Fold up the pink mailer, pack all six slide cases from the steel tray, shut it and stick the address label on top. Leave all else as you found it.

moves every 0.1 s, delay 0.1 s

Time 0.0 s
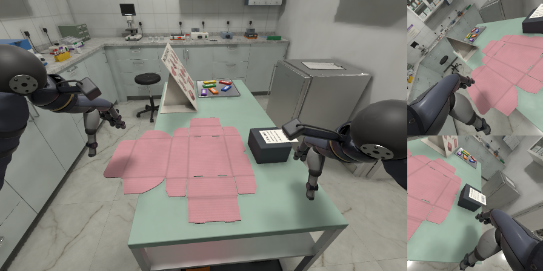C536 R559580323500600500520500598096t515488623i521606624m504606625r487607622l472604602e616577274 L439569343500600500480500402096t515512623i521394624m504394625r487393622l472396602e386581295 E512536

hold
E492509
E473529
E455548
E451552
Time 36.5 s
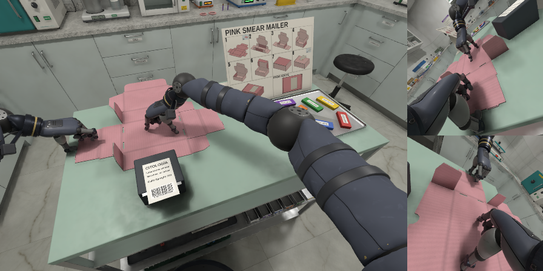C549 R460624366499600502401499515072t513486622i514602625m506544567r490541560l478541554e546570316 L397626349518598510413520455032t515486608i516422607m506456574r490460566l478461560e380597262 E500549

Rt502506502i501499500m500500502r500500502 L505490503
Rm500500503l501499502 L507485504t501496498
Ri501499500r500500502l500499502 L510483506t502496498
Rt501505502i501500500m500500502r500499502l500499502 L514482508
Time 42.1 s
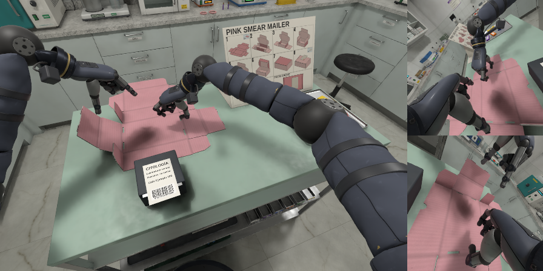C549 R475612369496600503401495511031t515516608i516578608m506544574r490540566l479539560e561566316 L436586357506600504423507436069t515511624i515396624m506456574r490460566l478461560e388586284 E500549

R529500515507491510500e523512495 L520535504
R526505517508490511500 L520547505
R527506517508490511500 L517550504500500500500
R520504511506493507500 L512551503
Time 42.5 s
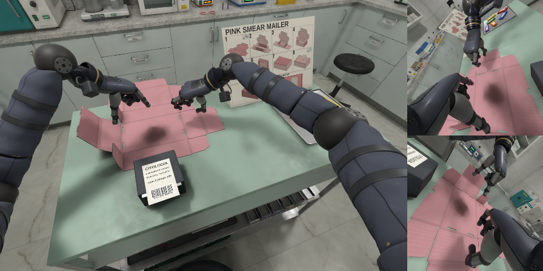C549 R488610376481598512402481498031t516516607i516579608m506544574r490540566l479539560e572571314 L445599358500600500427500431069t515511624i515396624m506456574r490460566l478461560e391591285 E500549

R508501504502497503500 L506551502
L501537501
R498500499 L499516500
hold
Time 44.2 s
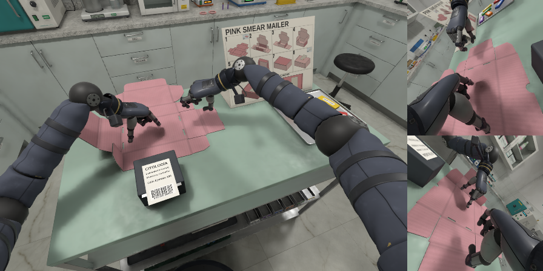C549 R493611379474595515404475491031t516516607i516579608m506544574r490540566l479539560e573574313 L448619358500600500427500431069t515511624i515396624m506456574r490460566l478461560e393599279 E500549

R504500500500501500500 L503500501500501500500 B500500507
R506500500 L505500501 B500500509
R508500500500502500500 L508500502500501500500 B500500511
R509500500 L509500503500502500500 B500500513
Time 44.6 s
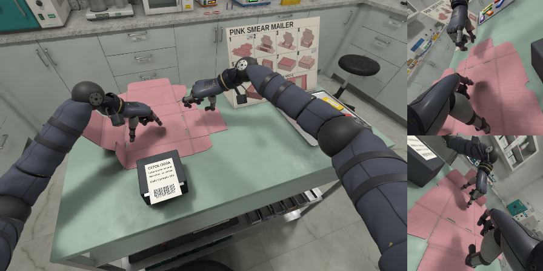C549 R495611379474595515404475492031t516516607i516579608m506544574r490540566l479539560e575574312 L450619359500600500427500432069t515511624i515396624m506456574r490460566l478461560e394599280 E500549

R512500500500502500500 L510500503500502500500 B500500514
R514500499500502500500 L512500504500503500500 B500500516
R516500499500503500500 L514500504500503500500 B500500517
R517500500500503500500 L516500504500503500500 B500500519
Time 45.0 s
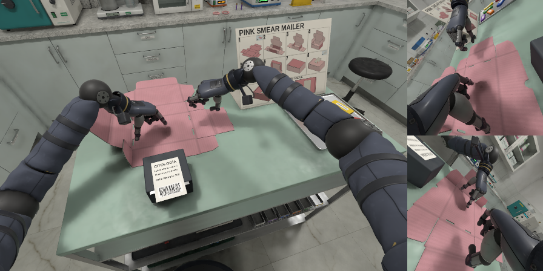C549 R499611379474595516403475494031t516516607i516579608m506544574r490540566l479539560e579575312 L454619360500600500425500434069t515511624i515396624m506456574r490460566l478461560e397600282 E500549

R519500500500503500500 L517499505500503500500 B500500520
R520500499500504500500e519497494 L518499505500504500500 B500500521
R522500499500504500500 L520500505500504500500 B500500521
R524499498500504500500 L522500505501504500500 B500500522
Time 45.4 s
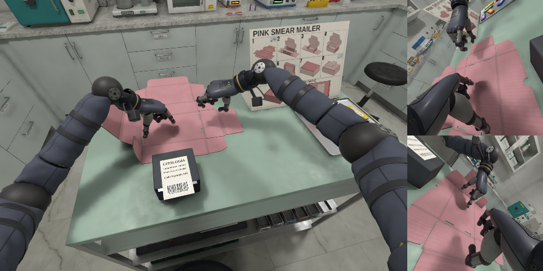C549 R508611379475595517403475500031t516516607i516579608m506544574r490540566l479539560e587575308 L462619363500600500421500438069t515511624i515396624m506456574r490460566l478461560e402599288 E500549

R524500497500504500500 L522500505501504500500 B500500523
R524500497500504500500 L522500505500504500500 B500500524
R525500497500505500500 L523500504500505500500 B500500524
R526500496500505500500 L524500504500505500500 B500500524
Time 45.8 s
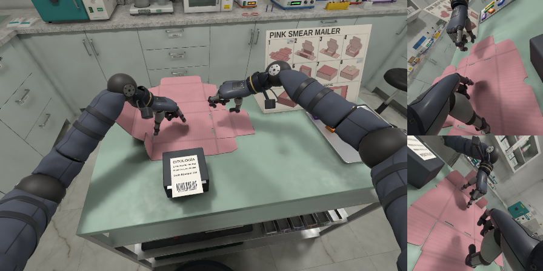C549 R518611378476595519403475506031t516516607i516579608m506544574r490540566l479539560e595575304 L471619365500600500418500443069t515511624i515396624m506456574r490460566l478461560e409599293 E500549

R527500495500505500500 L525499504500505500500 B500500524
R527500495500505500500 L526500503500505500500 B500500524
R526500495500504500500e519496487 L525500503501504500500 B500500524
R526500494499504500500 L525500502501504500500 B500500523
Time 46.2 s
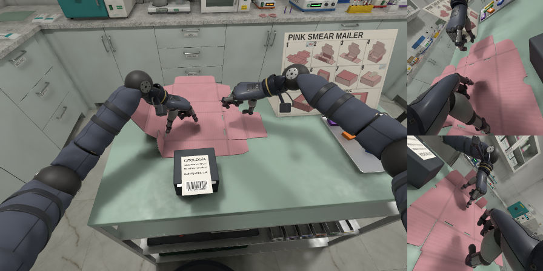C549 R529611376478595521404475512031t516516607i516579608m506544574r490540566l479539560e604575299 L481619366500600500414499449069t515511624i515396624m506456574r490460566l478461560e416598297 E500549

R526500494500505500500 L524499501500505500500 B500500523
R525500493500505500500 L524499501500505500500 B500500522
R524499493500504500500 L524500501500504500500 B500500521
R524500493500504500500 L524500501500504499500 B500500520
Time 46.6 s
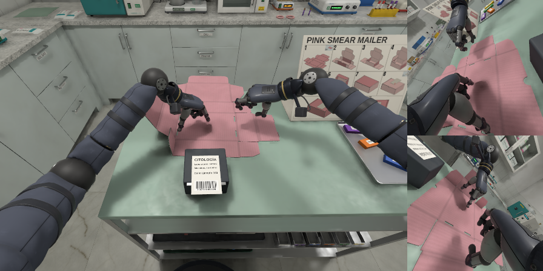C549 R541611374480595523405475520031t516516607i516579608m506544574r490540566l479539560e612574292 L493619367499600500410499456069t515511624i515396624m506456574r490460566l478461560e424597301 E500549

R523500493500504500500 L522499500500504499500 B500500520
R521500493499504500500 L521500499500504500500 B500500518
R520500493499504500500 L520500499500504500500 B500500516
R520500493500504500500 L519500500500504500500 B500500515
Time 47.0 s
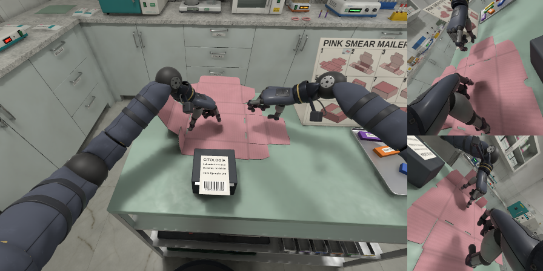C549 R551611371481595523407475526031t516516607i516579608m506544574r490540566l479539560e619573285 L503619368500600500408500462069t515511624i515396624m506456574r490460566l478461560e431595304 E500549

R518500493500503500500 L518500499501504500500 B500500514
R515500493500503500500 L516500499501503500500 B500500512
R514500494500503500500e509494489 L513500499500502500500 B500500510
R513500495500502500500 L513499499500502500500 B500500509
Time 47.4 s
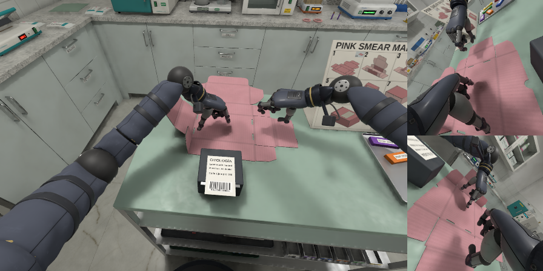C549 R559611368482595524408475531031t516516607i516579608m506544574r490540566l479539560e623573280 L510619367500600500406500467069t515511624i515396624m506456574r490460566l478461560e437594305 E500549

R511499496500502500500 L511499499500502500500 B500500507
R509500496500502500500 L509500499500502500500 B500500505
R507500496 L507500499
R505500497500501500500 L506500499500501500500
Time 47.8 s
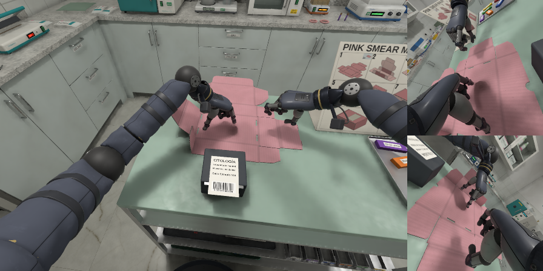C549 R564611366483595525409475534031t516516607i516579608m506544574r490540566l479539560e626571276 L515619367500600500405500470069t515511624i515396624m506456574r490460566l478461560e441593306 E500549

R504500498 L505500499
R503500498 L503500499
R502500499 L501500500500501500500
hold
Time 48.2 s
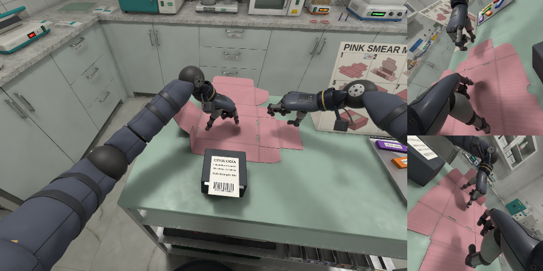C549 R566611365483595525410475535031t516516607i516579608m506544574r490540566l479539560e627571274 L517619367499600500404499471069t515511624i515396624m506456574r490460566l478461560e443593307 E500549

hold
R500500503 L499501500
R503502518501499500500 L495507503
R505505534502498499500 L492514506500499499500
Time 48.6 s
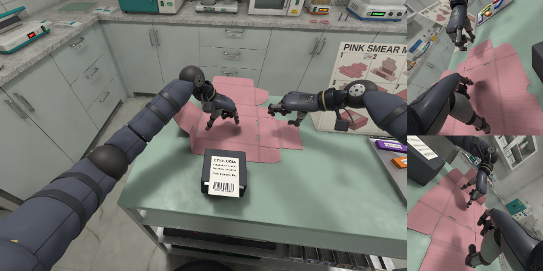C549 R567611365483595525410475535031t516516607i516579608m506544574r490540566l479539560e627571274 L518619367500600500404500472069t515511624i515396624m506456574r490460566l478461560e443592307 E500549

R505507543502498499500 L493516506
R504506544502499499500 L497514503
R503510537502499499500 L499512501
R503514530502499499500 L498515500500500501500i499501500
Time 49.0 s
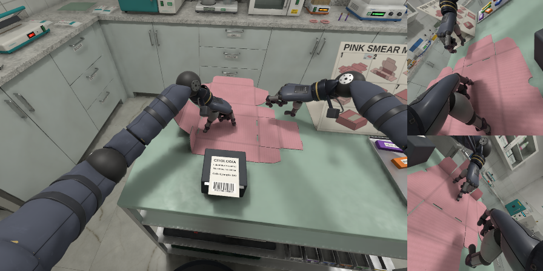C549 R569614382483595527409475532031t516516607i516579608m506544574r490540566l479539560e617574287 L516624369501600500404501471071t516512623i516396624m506456574r490460566l478461560e442594306 E500549

R502511519 L498516501t500492502i500507502m500500499r500500499l501500499
R501505508501500499500 Lt500485503i500513503m500500497r500500497l501500497
Lt500488503i500510503
Lt500490503i500507502m500500497r500500497l501500497
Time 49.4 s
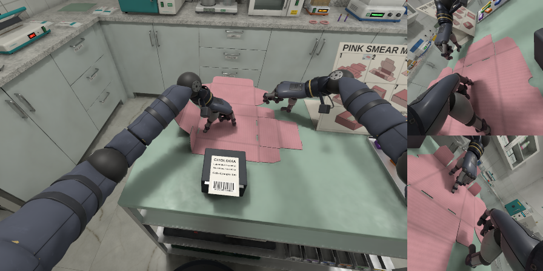C549 R569617391484594529408475530031t516516607i516579608m506544574r490540566l479539560e609576295 L516624370501600501404501471071t515513623i515397624m506456573r490460565l479461559e443594307 E500549

Lt500492502i501505501m500500497r500500497
Lt500494502i501503501m500500497r500500497l500500498
R499502504 Lt500495502i501501501r500499498l500499499
R499503505 Lr500499500
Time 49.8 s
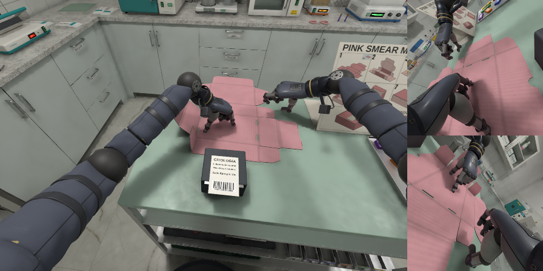C549 R570617390484594529408475530031t516516607i516579608m506544574r490540566l479539560e609576295 L516624370501600501404501471070t515513623i515398625m506456569r490460562l479461556e443594307 E500549

Lt500496501i500501500m500500501r500499501l500500501
Li500501500m500500502r500500502
R500502503 Lm500500503l500501502
Lr500500502
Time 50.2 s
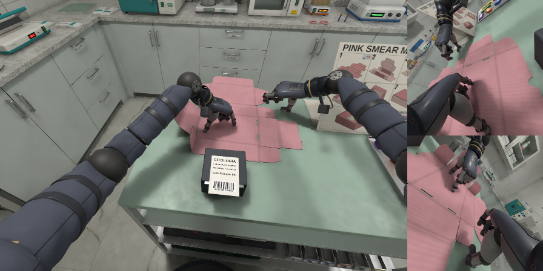C549 R569618391484594529408475530031t516516607i516579608m506544574r490540566l479539560e609576296 L516624370501600501404501471071t515513623i515396624m506456569r490459562l479460556e443594307 E500549

Lm500500502
R499508503 Ll500500501
R498516503 Li500501500r500500501
R498521503e496505502
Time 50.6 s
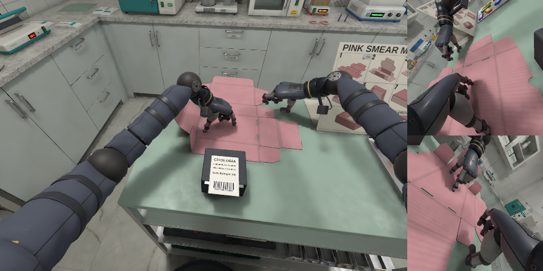C549 R569620391484594529408475530031t516516607i516579608m506544574r490540566l479539560e608577296 L516624370501600501404501471072t515513623i515396624m506456572r490459564l478461558e443594307 E500549

R497521504 Lt500497501i500501501m500500501
R495515504
R493509504
R492504504
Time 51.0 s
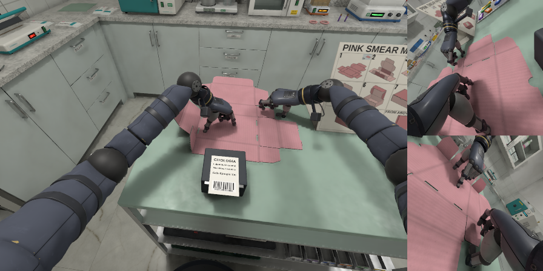C549 R567626392484594529408475530031t516516607i516579608m506544574r490540566l479539560e606579297 L516624370500600501404501471072t515513623i515396624m506456573r490459564l478461558e443594307 E500549

R492503503
R494502503t501500500
R496500503
R496496503
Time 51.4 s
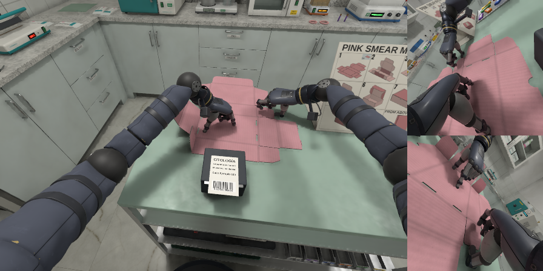C549 R565626392484594529408475530032t515514608i516579608m506544574r490540566l479539560e605579297 L516624370501600501404501471072t515513623i515397624m506456573r490459564l478461558e442594307 E500549

R495490503 L497516501
R492484503t501502499
R488480503t501503499
R483480503t502503498
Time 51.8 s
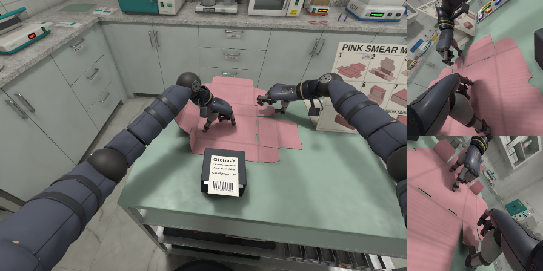C549 R564620393484594530408475530033t515514608i516579608m506544574r490540566l479539560e606578297 L515624370501600501404501471072t515513623i515397624m506456573r490459564l478461558e442594307 E500549

R479482504t502504498
R475486505
R471491505t503502499e494494507
R470497505e493494508
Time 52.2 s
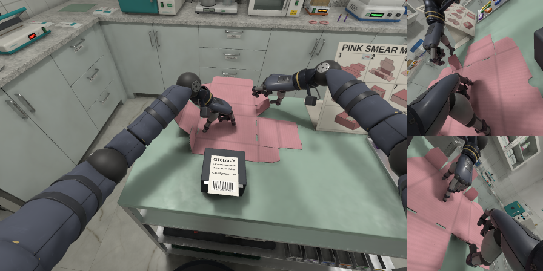C549 R558612394484594530408475530029t514517606i516579608m506544574r490540566l479539560e605574299 L515624370501600501404501471072t515513623i514397624m506456573r490459564l478461558e442594307 E500549

R472502505t504499500
R473506505t504498500
R473511505t504497501
R475515506t503496501
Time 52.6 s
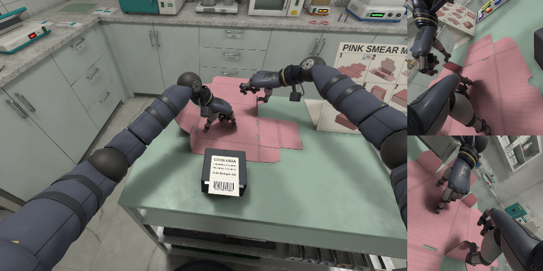C549 R545610395484594529408475530028t517518606i516579608m506544574r490540566l479539560e602572302 L516624370500600501404501471072t515513623i515396624m506456573r490459564l478461558e443594307 E500549

R477517507
R484519507t500498500
R491522507
R493521506t499499500
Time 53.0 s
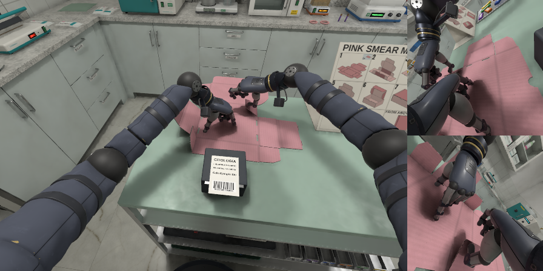C549 R537617396484594529408475530031t518515607i516579608m506544574r490540566l479539560e596575305 L516624370500600501404501471072t515513623i515396624m506456573r490459564l478461558e443594307 E500549

R493519505t498499500
R495514504
Rt498500500
R505490501
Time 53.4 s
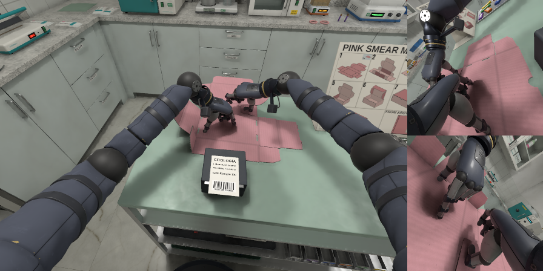C549 R535623397484594529408475530032t517515607i516579608m506544574r490540566l479539560e592579306 L516624370500600501404501471072t515513623i515396624m506456573r490459564l478461558e443594307 E500549

R513472499
R523464496499500500500e522480494
R530467492497499500500t500501500e524480491
R536476488496499501500e525485488
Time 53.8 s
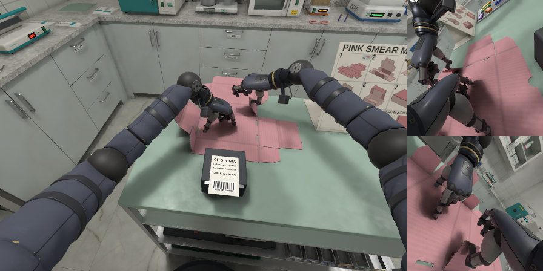C549 R542611395484594529408475530032t516515607i516579608m506544574r490540566l479539560e598574304 L516624370500600501404501471072t515513623i515396624m506456573r490459564l478461558e443594307 E500549

R539486485495499501500e524492485
R539494479494499501500
R533500472494499501500
R522508464494499501500
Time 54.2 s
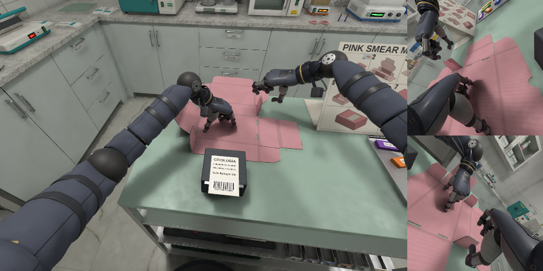C549 R558604386483596522408476531031t516516607i516579608m506544574r490540566l479539560e609570298 L516624370500600501404501471072t515513623i515396624m506456573r490459564l478461558e443594307 E500549

R511515457494499501500
R503518455495499501500e527501467
R499518456495499500500
R497518457495499500500
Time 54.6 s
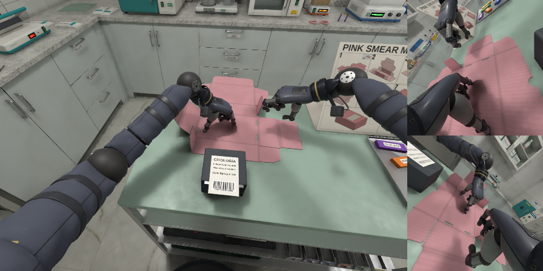C549 R562610366482597515408478531031t516516607i516579608m506544574r490540566l479539560e622571284 L516624370500600501404501471072t515513623i515396624m506456573r490459564l478461558e442594307 E500549

R496520458495499501500
R498519458495499501500
R501516458495500501500
R501511470
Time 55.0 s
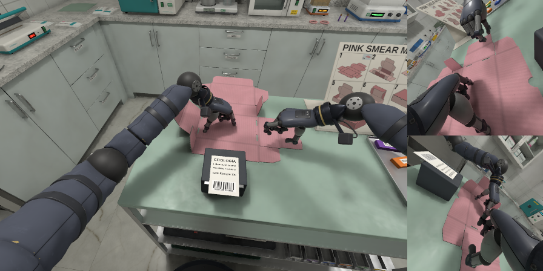C549 R561617346481598509407479532031t516516607i516579608m506544574r490540566l479539560e630570270 L516624370500600501404501471072t515513623i515396624m506456573r490459564l478461558e443594307 E500549

hold
R500502501
R500501503499499500500
hold
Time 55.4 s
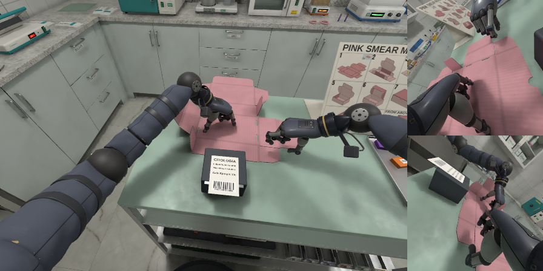C549 R562619340481598508408479532031t516516607i516579608m506544574r490540566l479539560e633569264 L516624370500600501404501471072t515513623i515396624m506456573r490459564l478461558e442594307 E500549

R500502503
R499507504
R499514504
R498519503
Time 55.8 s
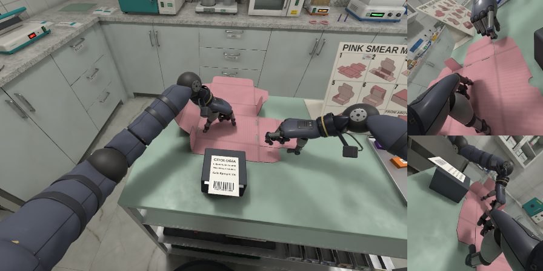C549 R561620341480598507407479532031t516516607i516579608m506544574r490540566l479539560e632569265 L516624370500600501404501471072t515513623i515396624m506456573r490459564l478461558e442594307 E500549

R497521503
R494515504e497504505
R492507504e497502506
R491504504e498501505
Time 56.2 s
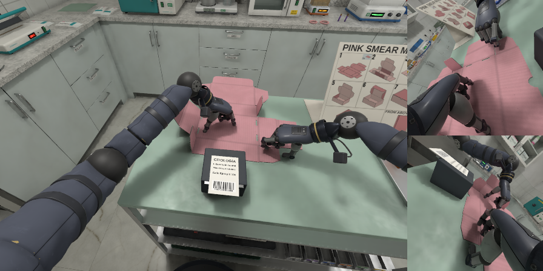C549 R560627341480598507407479532031t516516607i516579608m506544574r490540566l479539560e631572266 L516624370500600501404501471072t515513623i515396624m506456573r490459564l478461558e442594307 E500549

R491503504
R494502503
R496500502
R495495502
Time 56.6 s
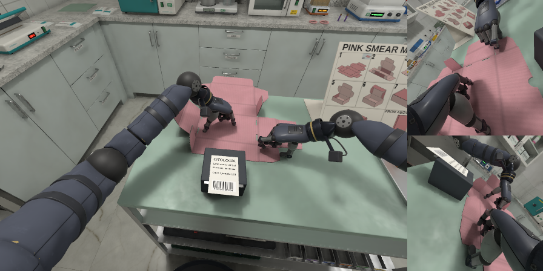C549 R557626342481598507407480532032t515514607i516579608m506544574r490540566l479539560e630572268 L515624370500600501404501471072t515513623i514396624m506456573r490459564l478461558e442594307 E500549

R494489502t501501499
R492484503
R490481503t502503498
R485480504
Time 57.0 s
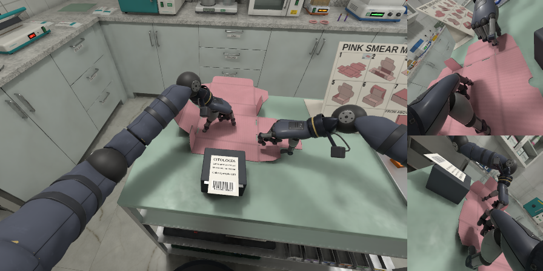C549 R556621342481598507407480532033t515513608i516579608m506544574r490540566l479539560e630571268 L515624370501600501404501471072t515514622i515396624m506456573r490459564l478461558e442594307 E500549

R480481505
R476485506t501503499
R473490506t501503499
R471496507499500501500
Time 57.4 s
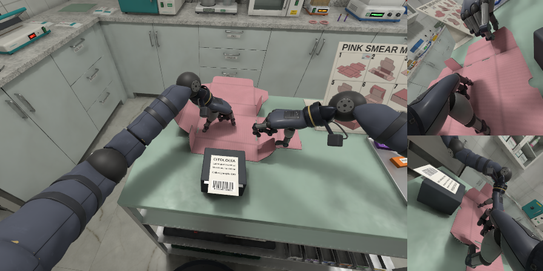C549 R550612343481598508407480532031t516515607i516579608m506544574r490540566l479539560e629569272 L515624370501600501404501471072t514514622i514396624m506456573r490459564l478461558e442594307 E500549

R471501508
R472507507e489504517
R473511506t500498501e488503517
R476516506t500496501
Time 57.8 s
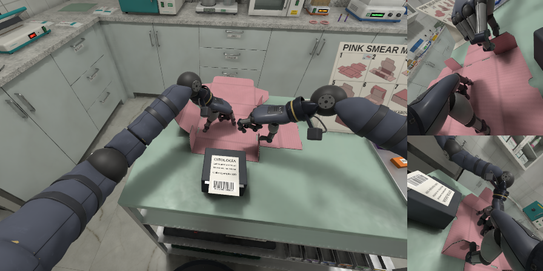C549 R537610345481598507407480532026t517520606i516579608m506544574r490540566l479539560e625570279 L516624370500600501404501471072t514513623i515396624m506456573r490459564l478461558e443594307 E500549

R480520505t500494501
R485520505
R490521504
R492520504
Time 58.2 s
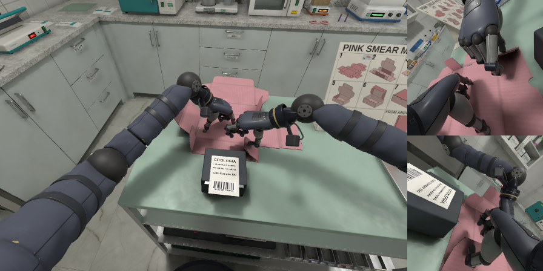C549 R530617346480598507407479532031t517515607i516579608m506544574r490540566l479539560e620574284 L516624370500600501404501471072t515513623i515396624m506456573r490459564l478461558e443594307 E500549

R492518504
R495513503
Rt499499500
R505488501
